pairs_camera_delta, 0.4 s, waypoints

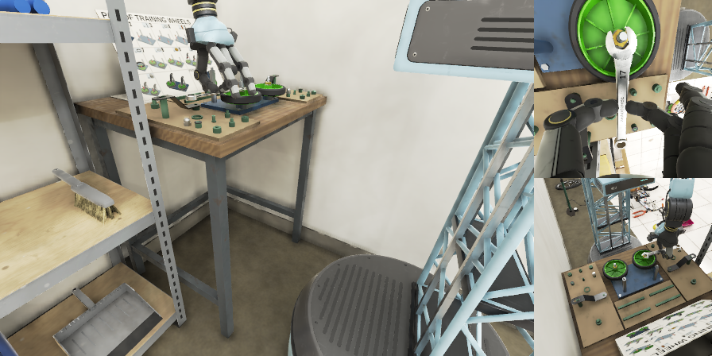R -133 -239 707, 12 92 36, 77 15 -62, 9, tips 0 -19 158, 30 95 176, 0 14 161, -30 95 176. Base. Camera 1012, 3 -87 -49

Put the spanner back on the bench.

position x=-9 y=-4 z=+6 rotation rx=+0.0 ry=+5.9 rz=+3.0 grip=-9 thumb thumb_x=+0 thumb_y=+7 thumb_z=-4 index index_x=+0 index_y=+0 index_z=+0 middle middle_x=+0 middle_y=-14 middle_z=-9 ring ring_x=+0 ring_y=+1 ring_z=+0 | base forward=+0 left=+0 turn_left=+0.0
